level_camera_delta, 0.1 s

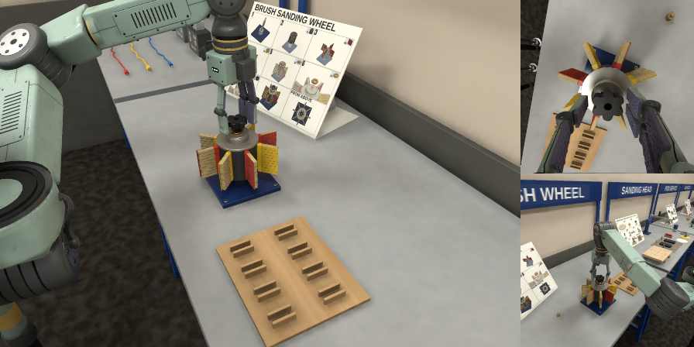R -59 380 698, 0 100 0, 69 0 73, 56. Base. Camera 1396, -1 60 80, 100 2 0

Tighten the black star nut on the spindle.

R500500500500500500468 B500500500
